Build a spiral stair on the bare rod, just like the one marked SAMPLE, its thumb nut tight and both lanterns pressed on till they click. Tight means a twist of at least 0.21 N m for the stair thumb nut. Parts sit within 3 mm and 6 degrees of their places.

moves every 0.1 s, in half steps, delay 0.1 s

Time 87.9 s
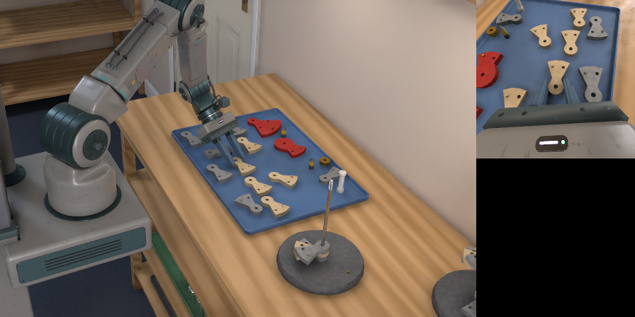C534 R510752619553570452433500426030e472635602

R502462499
R506444490500504500500e501460469
R512434477500510500500
R522428458500516500500
R528426440500520500500
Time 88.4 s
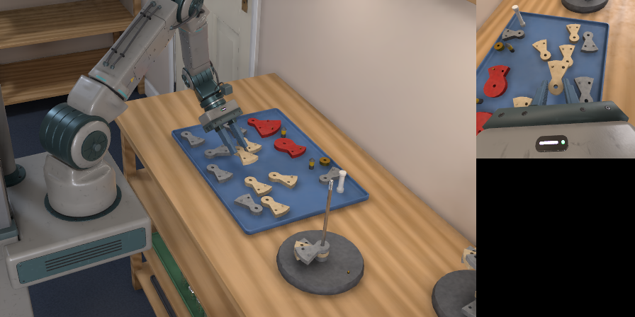C534 R512739616550571450429500429030e472627596

R533426433500522500500
R532424431500522500500
R531424434500524500500
R531424434498524501500
R532424435498522501500
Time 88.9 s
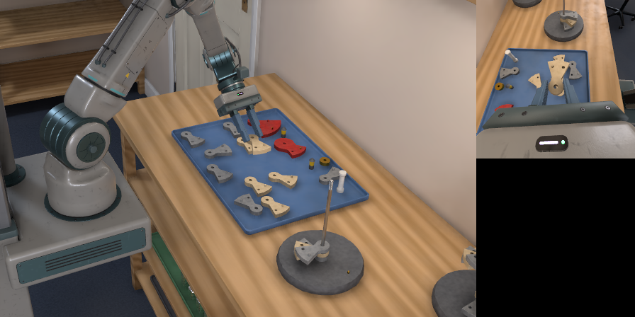C534 R520719598539571441416501445030e472613581

R532422435500522500500
R531426434499524498500
R532432431499526498500
R534440430498526501500
R534442430500526500500
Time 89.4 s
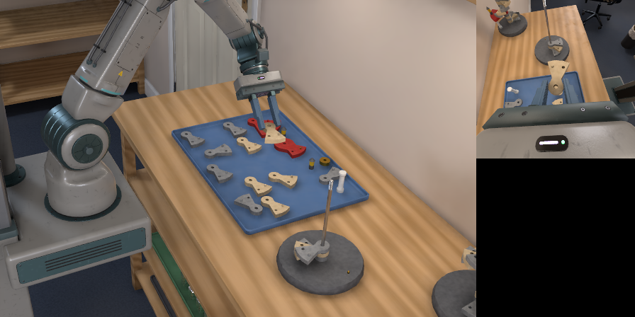C534 R529699580525571434406501465030e470603567

R535448425500528500500
R537454419500530500500
R539464415498530501500
R543472413497530499500
R543486411499532498500
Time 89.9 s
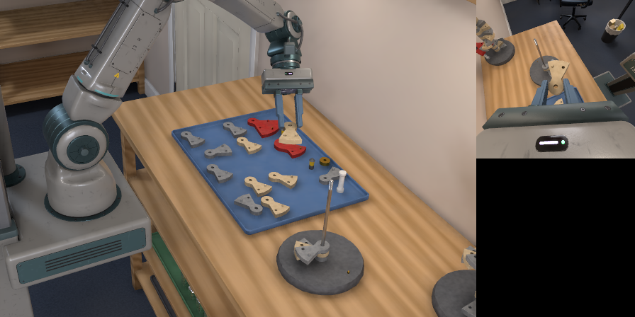C534 R538687559506571430400500491030e471601558

R543496411500532500500
R544504408500532500500e547524469
R544504408499532498500
R541504407500532500500
R538506414500532500500
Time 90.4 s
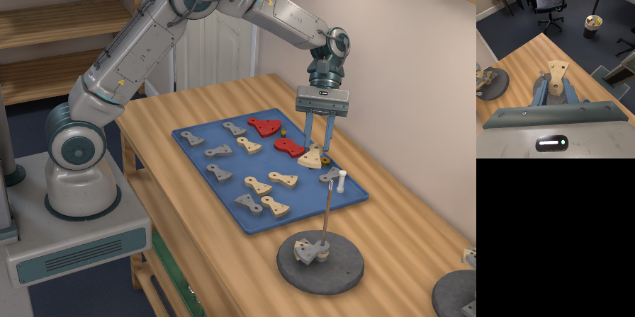C534 R550687534485571431402500522030e482606550

R530516432500524500500
R521528456497516499500
R510528478
R504522495
R500512500
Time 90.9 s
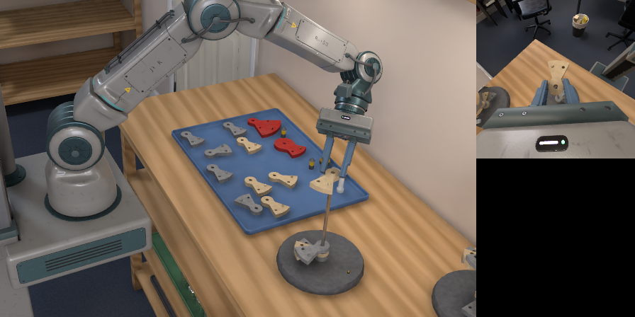C534 R556692521474570434407501537030e492614546

R498506501
hold
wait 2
R500502500
R500506500
R500508500
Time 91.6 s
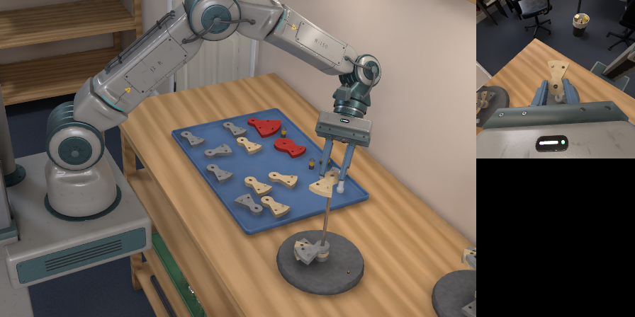C534 R556694521474570434407501537030e492615546

R500510500
R500516500
R500522500
R500528500
R500532500
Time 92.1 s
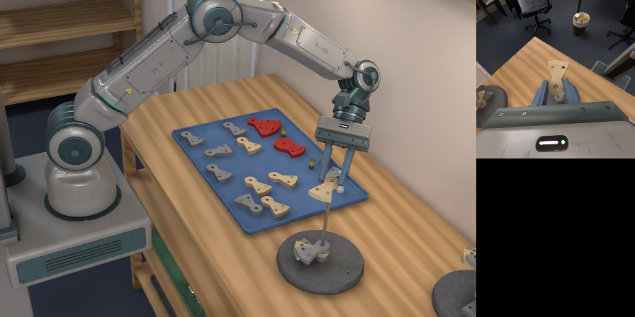C534 R556698521474570434407501537030e494616546

R500538500
R499542498
R500548500
R500548500
R498550501
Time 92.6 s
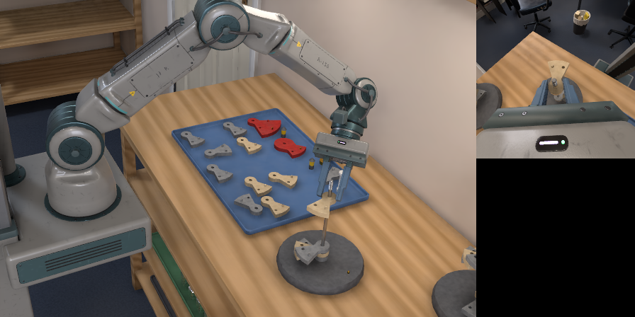C534 R556708521474570434407501537030e497620547

R500550500502500499500
R500550500
R500550500
R500552500500498500500
R501552502
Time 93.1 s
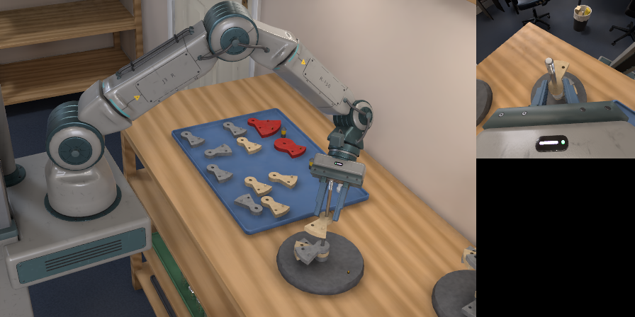C534 R556722521474571434407501537030e502627548

R499552503
R499548503
R500538500
R500526500
R500514500
